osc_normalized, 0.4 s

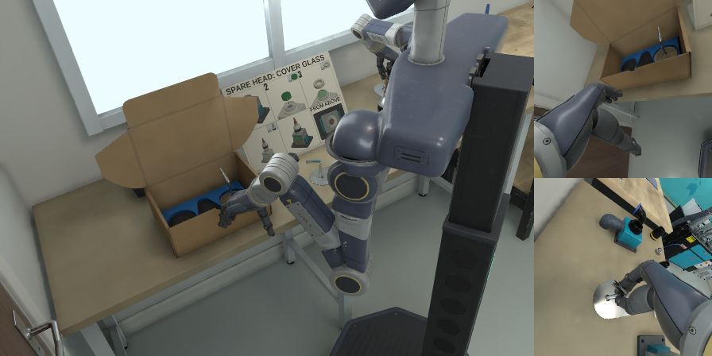R 347 -718 949, 5 5 -100, -74 -67 -7, 1, tips 15 37 124, 23 52 125, 6 55 126, -10 41 58, -21 40 53. L 360 223 998, 0 0 -100, -100 0 0, 96, tips 15 12 123, 21 -106 124, 4 -106 125, -13 -107 122, -28 -104 102. Base. Camera -180 876 1807, 46 -64 -62, -85 -51 -11

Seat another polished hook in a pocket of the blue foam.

[0.002, 0.001, 0.056, 0.000, 0.000, 0.000, 1.00, -0.001, 0.007, 0.000, 0.001, -0.012, -0.006, -0.001, -0.006, 0.000, 0.001, 0.004, -0.009, -0.001, 0.001, -0.008, 0.000, 0.000, 0.000, 0.000, 0.000, 0.000, -1.00, 0.000, 0.000, 0.000, 0.000, 0.000, 0.000, 0.000, 0.000, 0.000, 0.000, 0.000, 0.000, 0.000, 0.000, 0.000, 0.000, 0.000, 0.000]
